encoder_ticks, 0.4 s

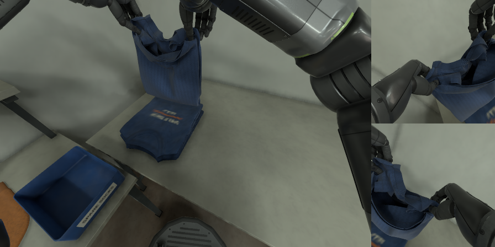R joints 119 7 -69 85 45 -101 76, 584 36 371, 44 4 -90, 89 -17 42, 2, tips 14 42 123, 22 59 127, 3 59 127, -13 51 122, -28 50 109. L joints 127 46 -89 73 109 -54 -6, 650 216 369, 34 -26 -90, -74 52 -43, 0, tips 21 -46 121, 20 -63 127, 3 -57 125, -13 -52 122, -28 -54 110. Torso joints 182. Base. Head 5 38. Camera 162 14 463, 67 7 -74, 9 -100 -1
3405,2132,1268,3017,2558,901,2908,2,14,42,123,22,59,127,3,59,127,-13,51,122,-28,50,109,3498,2577,1038,2884,3293,1437,1981,0,21,-46,121,20,-63,127,3,-57,125,-13,-52,122,-28,-54,110,182,0,0,2048,2106,2480

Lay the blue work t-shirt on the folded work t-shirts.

3405,2132,1268,3018,2558,900,2909,0,21,82,98,19,28,112,5,42,118,-13,49,122,-28,50,109,3499,2576,1037,2884,3292,1437,1982,0,22,-81,98,19,-32,113,5,-45,119,-13,-52,122,-28,-54,110,183,2,15,2048,2106,2480
